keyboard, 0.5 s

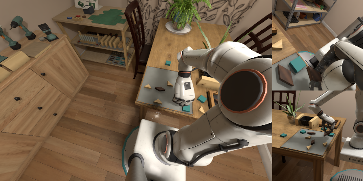R 298 583 275, -1 100 0, 10 0 -100, 14, tips 21 41 176, 22 90 178, 10 64 89, -14 61 80, -31 60 72. Base. Camera 668, 0 85 52, 100 0 0

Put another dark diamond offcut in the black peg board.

> d110 r1 s8 e6 x14
